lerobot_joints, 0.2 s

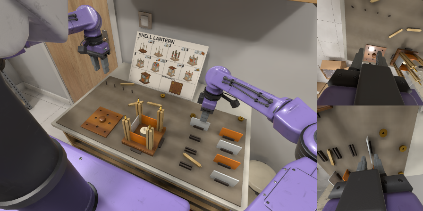R joints 117 33 61 88 -39 -93 -14, 550 -155 97, 0 0 -100, 100 -1 0, 24. L joints 140 53 49 89 -25 -114 63, 519 341 218, 0 0 -100, 0 -100 0, 40. Torso joints 724. Base. Camera 39 -136 626, 65 26 -71, 40 -92 3
{"right_j1.pos": 116.8, "right_j2.pos": 32.6, "right_j3.pos": 61.3, "right_j4.pos": 88.4, "right_j5.pos": -39.1, "right_j6.pos": -93.3, "right_j7.pos": -13.8, "right_grip.pos": 26, "left_j1.pos": 140.4, "left_j2.pos": 52.7, "left_j3.pos": 48.6, "left_j4.pos": 88.7, "left_j5.pos": -24.8, "left_j6.pos": -113.7, "left_j7.pos": 63.2, "left_grip.pos": 43, "t1.pos": 724.0, "forward.pos": 0.0, "left.pos": 0.0, "turn_left.pos": 0.0}

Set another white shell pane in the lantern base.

{"right_j1.pos": 115.4, "right_j2.pos": 32.5, "right_j3.pos": 61.1, "right_j4.pos": 88.5, "right_j5.pos": -40.8, "right_j6.pos": -91.8, "right_j7.pos": -14.1, "right_grip.pos": 26, "left_j1.pos": 140.4, "left_j2.pos": 52.6, "left_j3.pos": 48.6, "left_j4.pos": 88.6, "left_j5.pos": -24.7, "left_j6.pos": -113.7, "left_j7.pos": 63.2, "left_grip.pos": 43, "t1.pos": 723.9, "forward.pos": 0.1, "left.pos": 0.0, "turn_left.pos": 0.0}
